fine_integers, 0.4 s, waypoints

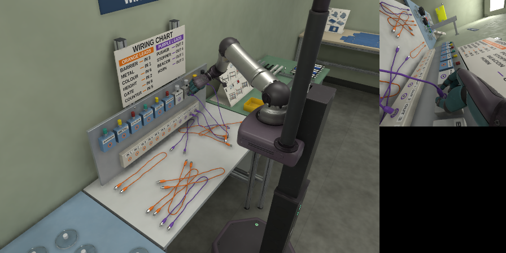R 632 -187 239, 55 27 -79, -4 95 30, 10, tips 15 29 124, 15 65 125, 7 43 71, -10 41 61, -22 39 56. Base. Camera -253 1022 1055, 49 -66 -58, -80 -59 0
63235,-18715,23886,694,25242,4092,1044,1546,2869,12416,1530,6519,12530,668,4308,7092,-975,4104,6125,-2178,3901,5581,0,0,0

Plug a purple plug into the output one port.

56825,-18555,27113,699,25245,4099,1005,1529,2892,12415,1518,6486,12515,569,4314,7401,-973,4130,6465,-2118,3891,5921,10,-4,0
